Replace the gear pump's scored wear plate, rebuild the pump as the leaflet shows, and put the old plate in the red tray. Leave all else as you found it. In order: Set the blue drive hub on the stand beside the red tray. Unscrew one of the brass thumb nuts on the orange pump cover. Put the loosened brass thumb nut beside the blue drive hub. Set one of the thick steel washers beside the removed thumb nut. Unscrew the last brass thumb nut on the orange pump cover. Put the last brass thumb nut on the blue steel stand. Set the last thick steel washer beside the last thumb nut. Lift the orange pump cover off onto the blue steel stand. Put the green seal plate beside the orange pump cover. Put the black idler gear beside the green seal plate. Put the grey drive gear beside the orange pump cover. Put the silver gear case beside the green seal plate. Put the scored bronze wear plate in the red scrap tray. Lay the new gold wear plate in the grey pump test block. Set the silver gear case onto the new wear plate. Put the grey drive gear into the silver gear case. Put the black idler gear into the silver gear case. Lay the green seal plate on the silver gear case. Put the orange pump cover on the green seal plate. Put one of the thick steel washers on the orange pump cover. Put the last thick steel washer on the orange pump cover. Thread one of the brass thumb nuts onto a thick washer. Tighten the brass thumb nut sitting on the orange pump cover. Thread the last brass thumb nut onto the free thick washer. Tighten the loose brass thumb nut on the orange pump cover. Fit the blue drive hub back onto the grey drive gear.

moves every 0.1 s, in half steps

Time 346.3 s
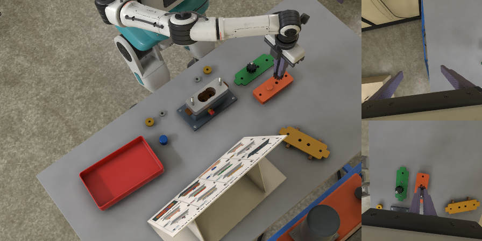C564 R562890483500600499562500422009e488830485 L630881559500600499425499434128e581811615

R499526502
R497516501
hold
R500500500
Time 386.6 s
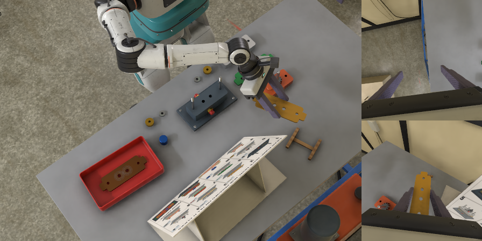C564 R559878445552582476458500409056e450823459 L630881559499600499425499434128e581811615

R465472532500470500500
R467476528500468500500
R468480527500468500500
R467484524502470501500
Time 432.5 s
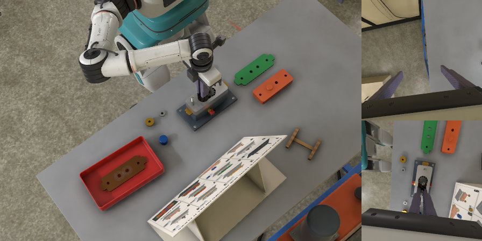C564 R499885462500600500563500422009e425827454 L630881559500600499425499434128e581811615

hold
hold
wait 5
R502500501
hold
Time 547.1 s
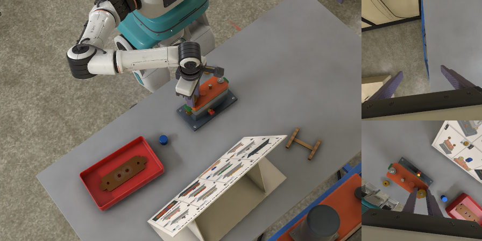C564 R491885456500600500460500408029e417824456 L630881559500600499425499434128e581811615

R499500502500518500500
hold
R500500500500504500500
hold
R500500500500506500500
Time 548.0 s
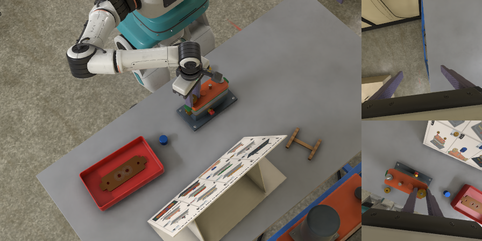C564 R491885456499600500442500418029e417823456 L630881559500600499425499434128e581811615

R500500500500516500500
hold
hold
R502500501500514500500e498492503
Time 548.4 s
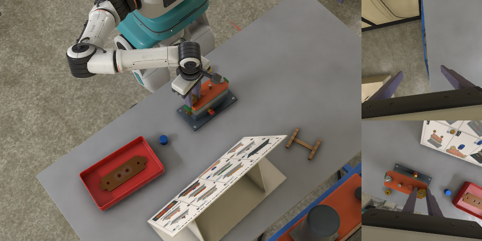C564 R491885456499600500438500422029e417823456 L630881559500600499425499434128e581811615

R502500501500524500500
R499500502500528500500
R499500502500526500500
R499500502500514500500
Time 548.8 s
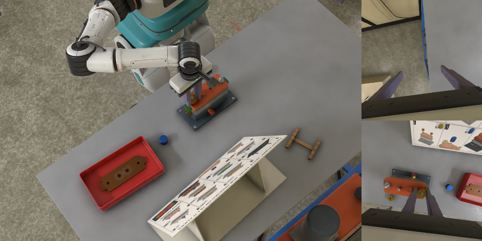C564 R491885456499600500424500435028e416822457 L630881559500600499425499434128e581811615

R500500500500504500500
hold
hold
R500500500500516500500
R501500503500532500500
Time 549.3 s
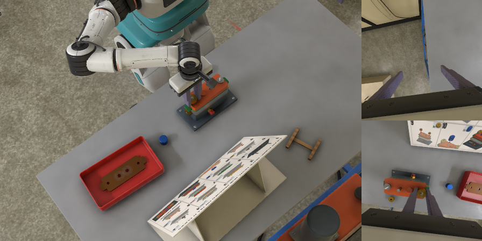C564 R491885456499600500421500439028e416822457 L630881559500600499425499434128e581811615

R502502501500532500500
R502502501500526500500
R500502500500526500500
R500502500500526500500
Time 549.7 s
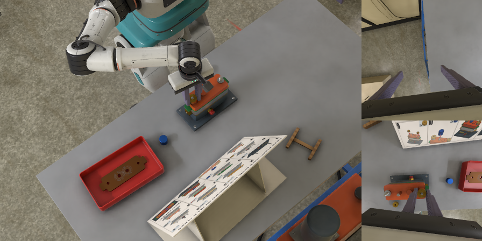C564 R491885456499600500411499455028e416821457 L630881559500600499425499434128e581811615

R500500500500526500500
R500500500500524500500e499490504
R501500498500516500500
hold
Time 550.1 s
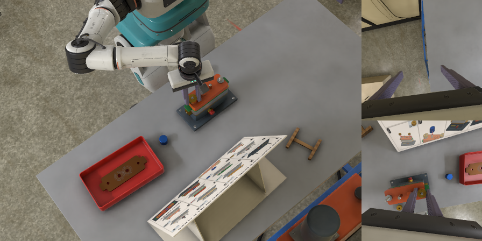C564 R491885456499600500405500468029e416820458 L630881559500600499425499434128e581811615

hold
R500498500
R502496501
R502494501
R503492499
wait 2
R503492499500502500515
R503492499500502500512
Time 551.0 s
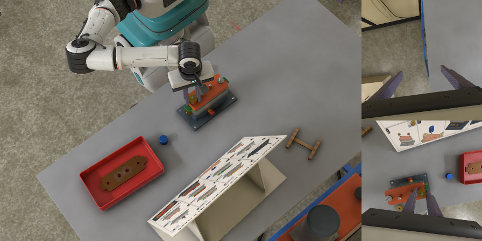C564 R491885456499600501405499469029e416820458 L630881559500600499425499434128e581811615

hold
hold
hold
hold
hold
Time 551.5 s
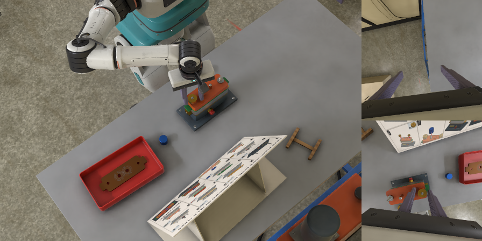C564 R492884456499600500405500470041e417819458 L630881559500600499425499434128e581811615

hold
R497480501500496500500
R497460501500490500500
R501454506500480500500
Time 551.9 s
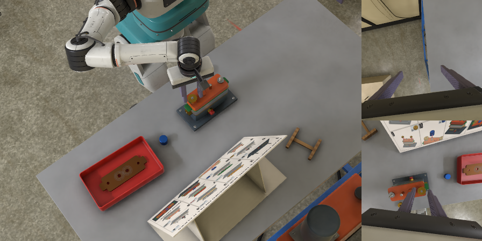C564 R491879457499600500407500464041e416818458 L630881559500600499425499434128e581811615

R504456512500470500500
R506470523500464500500
R510488533500464500500
R510500535500464500500
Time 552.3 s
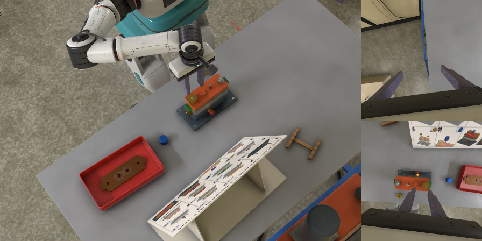C564 R493873462500600500419500441041e418816459 L630881559500600499425499434128e581811615

R510504535500464500500
R508504534500464500500
R508504532500464500500e511494502
R509504530502466501500
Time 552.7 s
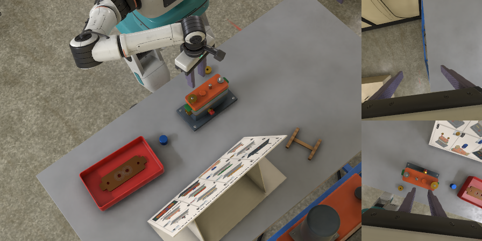C564 R495874469499600499439499421041e421816459 L630881559500600499425499434128e581811615

R508504532502464501500
R507504529501464498500
R508504527501464498500
R507504529500464500500
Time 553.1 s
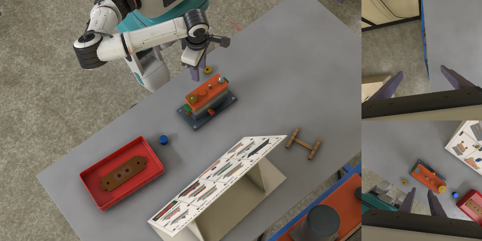C564 R496875476500600500464500407041e424816459 L630881559500600499425499434128e581811615

R507502529500466500500
R508502527500466500500
R508504527500464500500
R508504527500464500500e513498502
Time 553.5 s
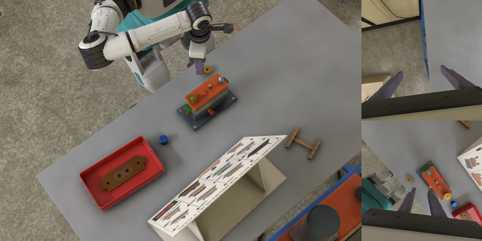C564 R498876482500600499490499400041e427816459 L630881559500600499425499434128e581811615

R506504528502464501500
R507504529502464501500
R507506529501464498500
R508510527501464498500
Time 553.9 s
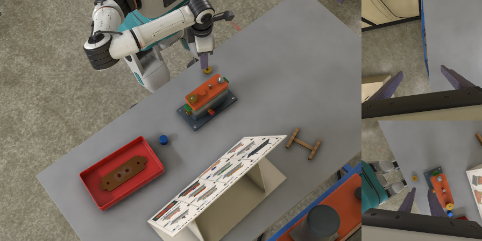C564 R500877488500600500518500402041e431817459 L630881559500600499425499434128e581811615

R508512527500466500500
R507514526500466500500
R505518525500464500500e516504501
R506522523500464500500
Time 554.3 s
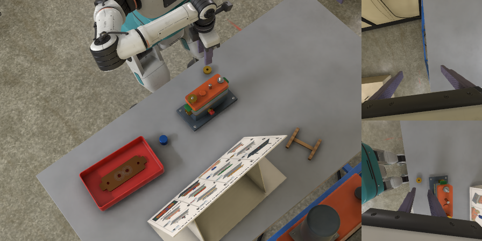C564 R501881494500600499545499411041e435818458 L630881559500600499425499434128e581811615

R507524522500464500500
R507530519502464501500
R504536515502464501500
R502542511501464498500
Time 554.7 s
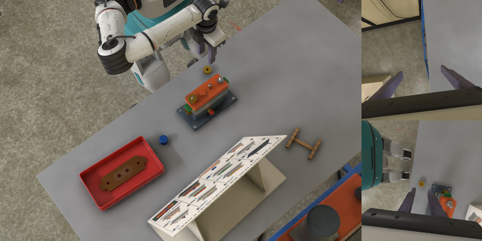C564 R503888498500600500568500427041e440821457 L630881559500600499425499434128e581811615

R500546507501466498500
R501552503500474500500
R503558499500482500500e510522492
R502558501500490500500
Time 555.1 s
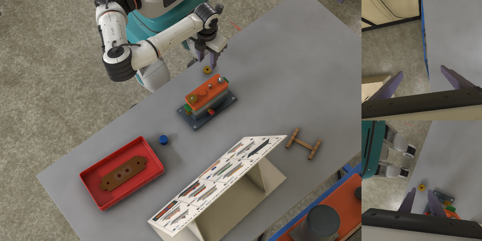C564 R503900498500600500580500440041e442827455 L630881559500600499425499434128e581811615

R499550502
R497536501
R500524500
R500512500
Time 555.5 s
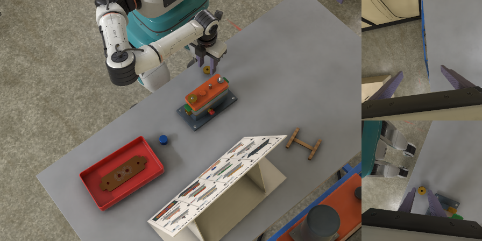C564 R503907498500600500580500441041e443831454 L630881559500600499425499434128e581811615

R500504500
hold
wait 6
R501504498
R501508498
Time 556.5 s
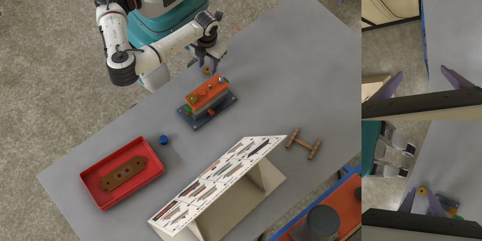C564 R503908498500600500580500440041e443831454 L630881559500600499425499434128e581811615

R500510500
R499510502
R500510500
R500510500
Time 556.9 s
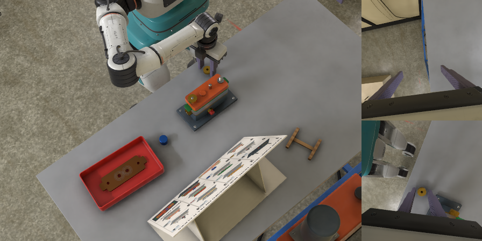C564 R503910498500600500580500440041e444833454 L630881559500600499425499434128e581811615

R500510500
R500510500
hold
hold
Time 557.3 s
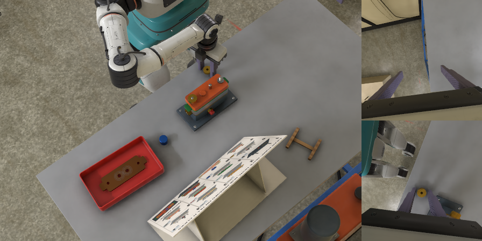C564 R503912498500600500580500440041e444834454 L630881559500600499425499434128e581811615

R500500500500500500460
hold
hold
hold
hold
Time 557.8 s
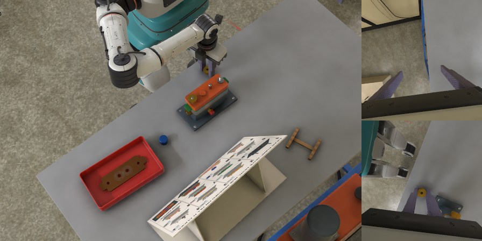C564 R503912498500600500580500440027e444834454 L630881559500600499425499434128e581811615

hold
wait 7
R500480500500498500500
R502458501500492500500
R502450501500480500500
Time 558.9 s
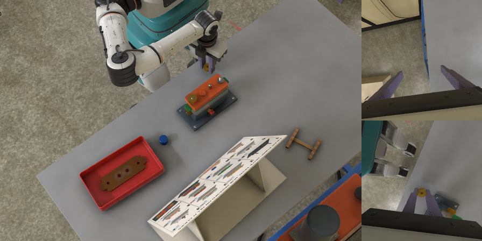C564 R503906498500600500583500444027e443832454 L630881559500600499425499434128e581811615

R502450501500470500500
R500454500500464500500
R499458502500464500500e494482506
R499462502500464500500
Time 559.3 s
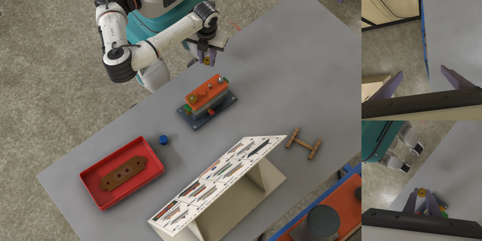C564 R503896498500600500595499469027e442828455 L630881559499600499425499434128e581811615

R500466500500464500500
R499468497500464500500
R498468499500464500500
R500470500499464502500
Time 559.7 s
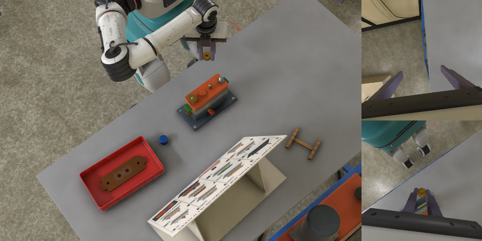C564 R503889498501600500600499497027e441827455 L630881559500600499425499434128e581811615

R500470500499464502500
R501470498500464500500
R501472498500464500500
R501474496500464500500e501492503
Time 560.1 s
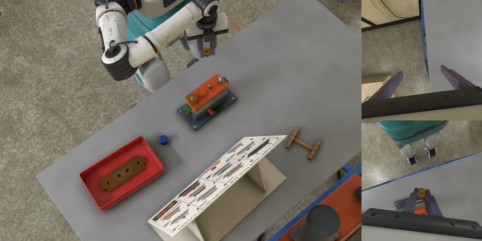C564 R503882498500600500597500525027e442826456 L630881559500600499425499434128e581811615

R502474494500462500500
R504472491500464500500
R505476489500464500500
R507478486500464500500
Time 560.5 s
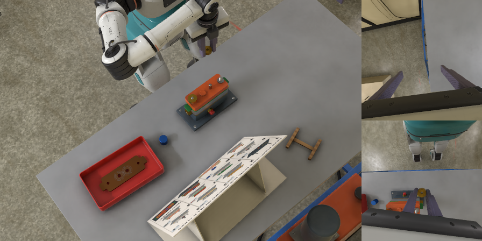C564 R504877496501600500586499551027e442826456 L630881559500600499425499434128e581811615

R509480482500464500500
R510484478499464502500e501494503
R512486474497464501500e494482506
R513490473498464499500
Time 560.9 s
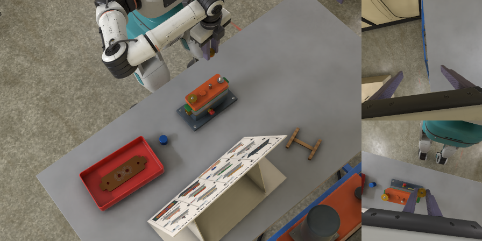C564 R507873491500600500568500573027e442824456 L630881559500600499425499434128e581811615

R512494472500464500500e498500499
R513496470500464500500e493490503
R514496468498462499500
R512496467498462499500e498502499
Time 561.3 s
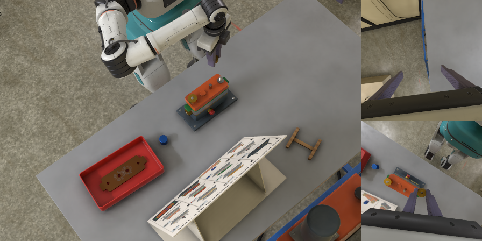C564 R510872484500600500544500590027e442824457 L630881559500600499425499434128e581811615

R514498464500464500500
R517500461500464500500
R515506462500464500500
R513518470498470499500
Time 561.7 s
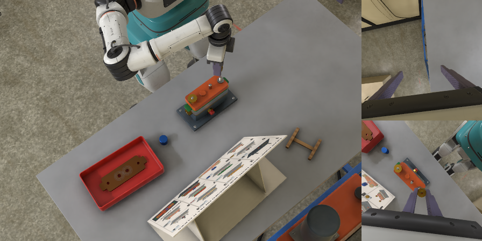C564 R513873476500600501519499598027e443827456 L630881559500600499425499434128e581811615

R510528478498478499500
R507528490500488500500
R502522497
R500512500
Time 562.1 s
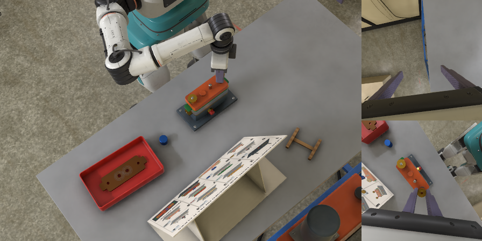C564 R514879474500600501511499599027e444830455 L630881559500600499425499434128e581811615

hold
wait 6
R502502501
R502504501
hold
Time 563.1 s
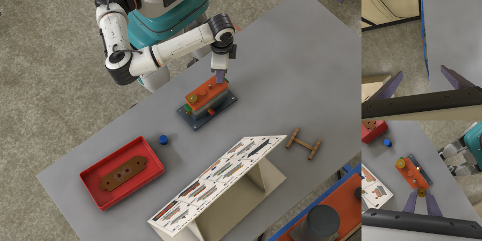C564 R514879474500600501511499599027e444831455 L630881559500600499425499434128e581811615

hold
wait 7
R500502500
R500504500
R500506500
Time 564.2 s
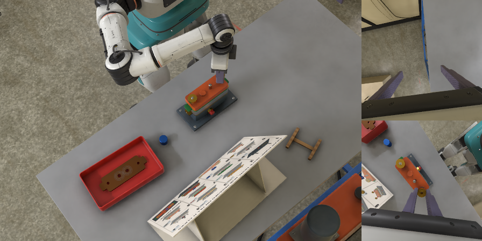C564 R514880474500600501511499599027e444831454 L630881559500600499425499434128e581811615

hold
R500504500
R500504500
R500504500
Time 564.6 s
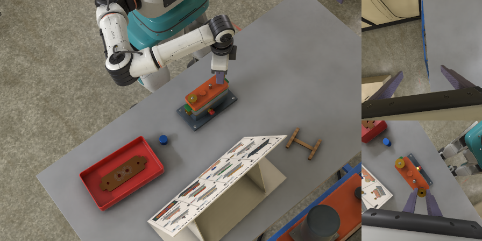C564 R514881474500600501511499599027e444831454 L630881559500600499425499434128e581811615

R502504501
R502506501
hold
hold
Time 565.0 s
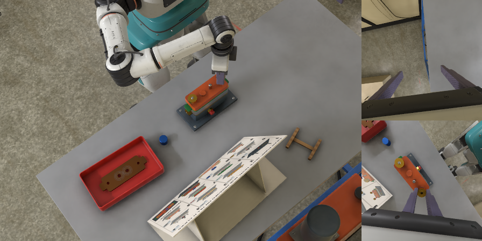C564 R515882474500600501511499599027e444832454 L630881559500600499425499434128e581811615

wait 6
R500502500
R500504500
R498506499
R500506500
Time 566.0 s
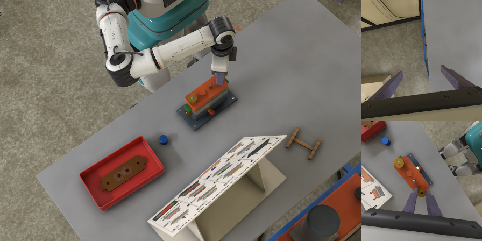C564 R515883474500600501511499599027e444832454 L630881559500600499425499434128e581811615

R500506500
R500504500
R500504500
R500506500
hold
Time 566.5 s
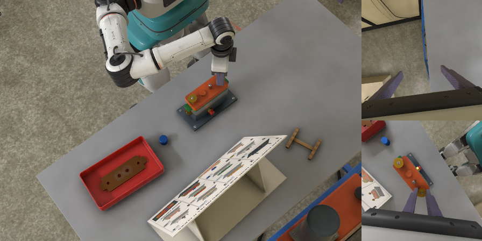C564 R514884474500600500511500599027e444833454 L630881559500600499425499434128e581811615

hold
R500506500500522500500e496492502
R500506500500548500500
R500506500500572500500
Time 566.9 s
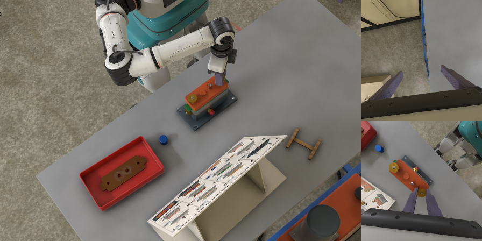C564 R514884474500600500535500594027e443831454 L630881559500600499425499434128e581811615

R500506500500590500500
R500506500500598500500
R500506500500602500500e495484504
R499506502500602500500
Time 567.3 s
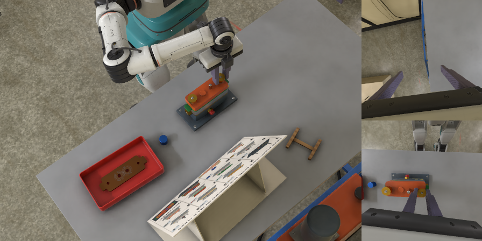C564 R514884474500600500589500545027e442828455 L630881559500600499425499434128e581811615

R499506502500600500500
R499506502500600500500
R501506503500602500500e496480507
R501506503500602500500
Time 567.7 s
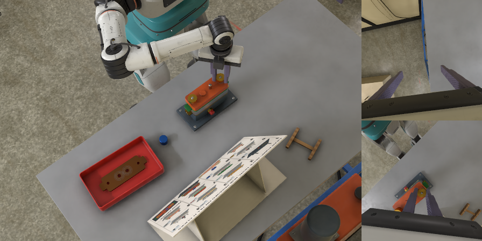C564 R514884474500600500595499470027e441825456 L630881559500600499425499434128e581811615

R502506501500600500500
R502506501500600500500
R502506501500600500500e496480509
R502506501500600500500
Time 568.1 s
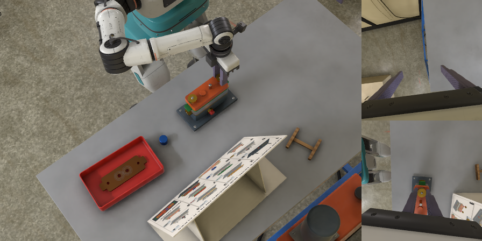C564 R513884474500600500549500413027e441821458 L630881559500600499425499434128e581811615

R502506501500602500500
R502506501500602500500
R502506501500600500500e499478512
R502506501500600500500
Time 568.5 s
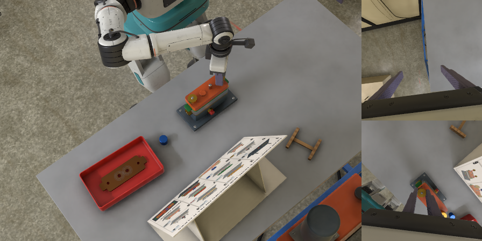C564 R513884474500600500474499403027e440817460 L630881559500600499425499434128e581811615

R502506501500602500500
R502506501500602500500
R503506499500600500500e500476514
R503506499500600500500
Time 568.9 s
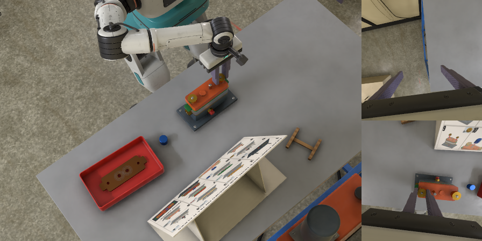C564 R514884475500600500414500448027e440812463 L630881559500600499425499434128e581811615

R501506498500602500500
R501506498500602500500e499476519
R501506498500602500500
R501506498500602500500
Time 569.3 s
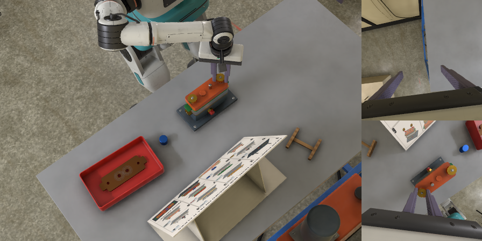C564 R514884475500600500403500523027e440807467 L630881559500600499425499434128e581811615

R501506498500598500500
R498506499500586500500
R498506499500570500500e501478520
R498506499500546500500
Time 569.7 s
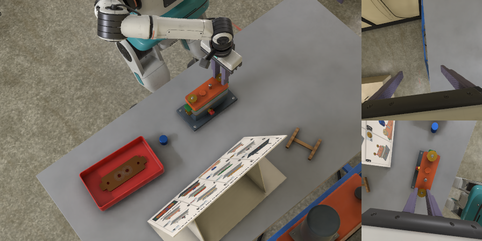C564 R514884474500600500432500573027e440802471 L630881559500600499425499434128e581811615

R498506499500524500500
R498506499500512500500
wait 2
R498506499500500500514
hold
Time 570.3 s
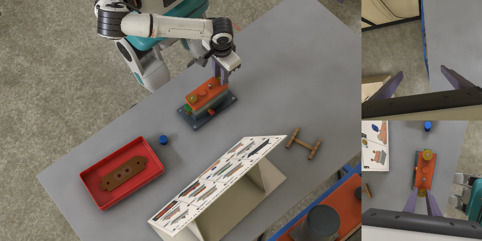C564 R514884474500600500437500578027e441801472 L630881559500600499425499434128e581811615

hold
hold
hold
hold
